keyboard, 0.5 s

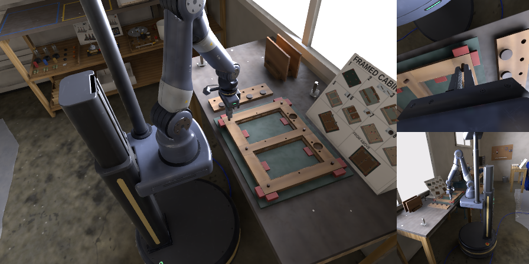R 51 779 798, 1 100 0, -30 0 95, 8. Base. Camera 846, -8 74 67, 99 10 0

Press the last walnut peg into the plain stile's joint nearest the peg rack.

> a1 f3 s1 x8
